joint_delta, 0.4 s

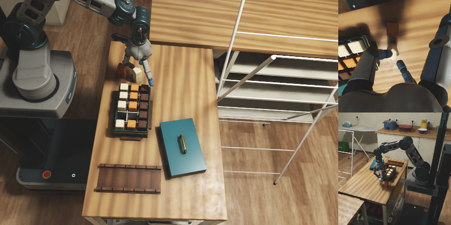R joints -101 108 30 91 -10 62 -31, 438 149 116, -6 9 -99, 84 54 0, 23, tips 0 -21 158, 124 0 138, 0 21 158, -124 0 138. Torso joints 594. Base. Camera 492 -594 1011, 9 49 -87, 100 0 10

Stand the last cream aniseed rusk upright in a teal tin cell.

R502502526511512463483524t500487500i500500501m500513500r499500500 B500500500
